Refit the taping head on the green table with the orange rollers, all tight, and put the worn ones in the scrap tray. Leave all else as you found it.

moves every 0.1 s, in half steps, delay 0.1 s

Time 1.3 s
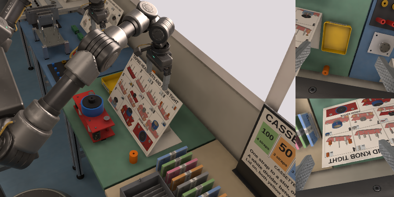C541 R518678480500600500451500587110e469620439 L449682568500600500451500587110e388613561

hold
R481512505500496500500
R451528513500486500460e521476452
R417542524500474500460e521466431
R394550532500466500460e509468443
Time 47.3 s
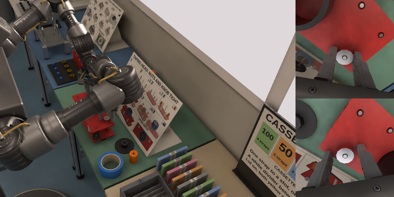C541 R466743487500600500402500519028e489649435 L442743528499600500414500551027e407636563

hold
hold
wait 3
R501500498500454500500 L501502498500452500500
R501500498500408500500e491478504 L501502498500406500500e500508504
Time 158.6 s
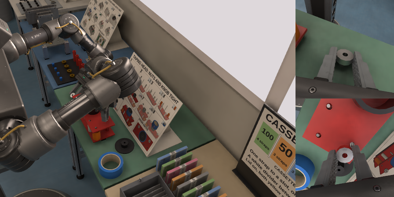C541 R465737483500600500523501597026e486639432 L414762545438560450437500578026e412673570

hold
hold
hold
L501498498500498500518
hold
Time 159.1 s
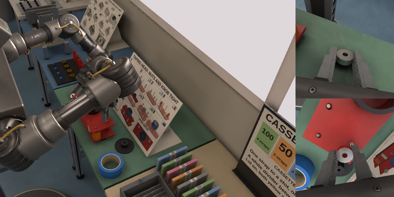C541 R465737483500600499523501597026e486639432 L413763545438560450437500578026e412673570

hold
hold
hold
hold
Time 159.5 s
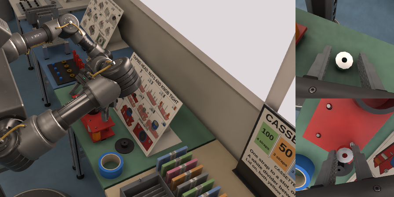C541 R465737483500600499523501597026e486639432 L414762545438560449436500577044e411673570

R502500508500494500500 L509492508
R506502522500484500500 L525474521
R508504526500482500500 L538462531499504495500
R505502515500488500500 L539460532498508487500
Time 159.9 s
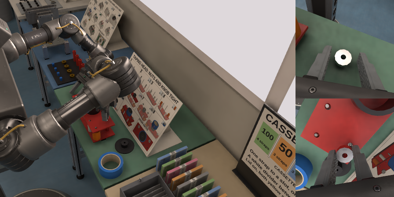C541 R466737486500600499517501599026e485640435 L416760547438560449436500577044e415671567

L525470521496520470497
R498498499 L504480505496536447507
L490488494499552430500
L487492490500560424500e380456581
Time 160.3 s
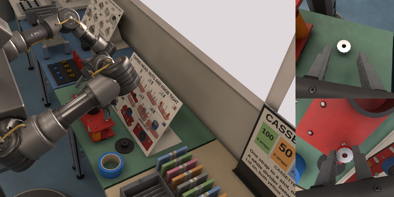C541 R466738487500600499514501599026e484640435 L419755550449576460458518589041e404660575

L488494489504564429500e396468560
L491496488508568433500e406486552
L491496488514570439500e427488534
L488496489519574442500e442486524
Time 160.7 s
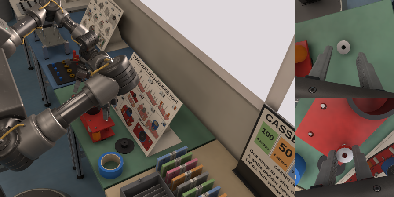C541 R466738487500600499514501599026e484640435 L418754548472594479503523597041e387657585

L486494488522568450500
L486494488519554463500
L491496492515536478500
L496498495508516491500
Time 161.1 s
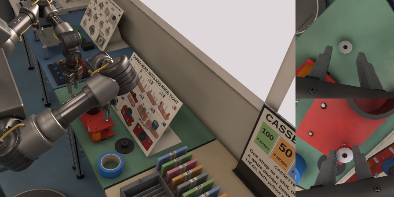C541 R466738487500600499514501599026e484640435 L415753546497600498547503588041e381654587

hold
L500500500500500500500
hold
hold
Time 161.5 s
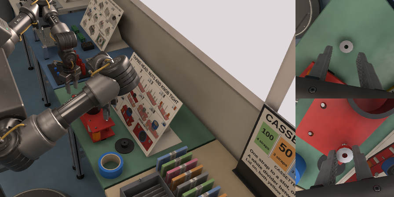C541 R466738487500600499514501599026e484640435 L415753546500600500551500586041e381654586

hold
hold
L503518502
R500500500 L507534504
L505540503
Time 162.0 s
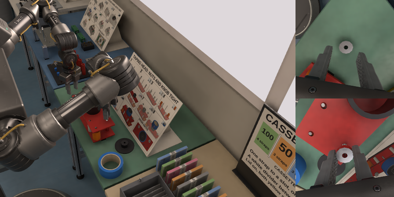C541 R466738487500600499514501599026e484640435 L416757546499600500551500586041e382656587

L503534502
L500526500
L500522500
L498522499
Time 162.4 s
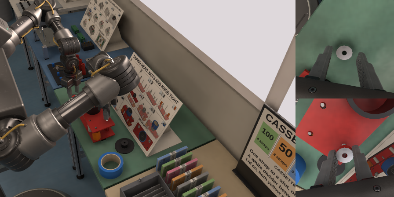C541 R466738487500600499514501599026e484640435 L416761546499600500551500586041e384661587

L500522500500500500460
L500514500500500500460
L500506500500500500460
L500500500501500498465
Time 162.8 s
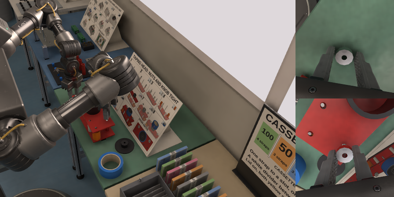C541 R466738487500600499514501599026e484640435 L416764546499600500551500586026e384663587

hold
hold
hold
hold
L501468498e494470499
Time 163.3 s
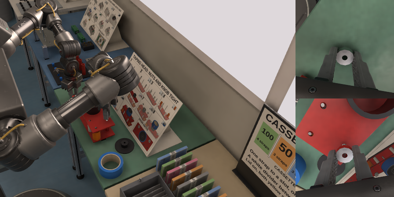C541 R466738487500600499514501599026e484640435 L416764546500600500551500586026e384663587

L506436494500498500500e492444493
L518402485e498420483
L534392473499496502500e510416474
L554396462499496502500e532420461
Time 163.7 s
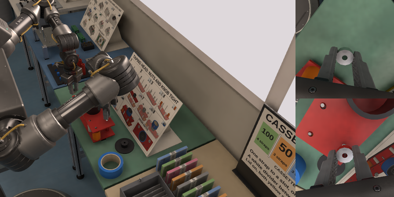C541 R466738487500600499514501599026e484640435 L420746543500600500550500587026e384651584

L571416453499496502500e551434451
L587452441500496500500e575460442
L595480435500496500500
L584496442500496500500
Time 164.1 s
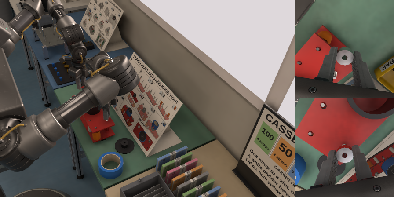C541 R466738487500600499514501599026e484640435 L434738534500600500548500588026e397642574

L562500457
L534500478
hold
hold
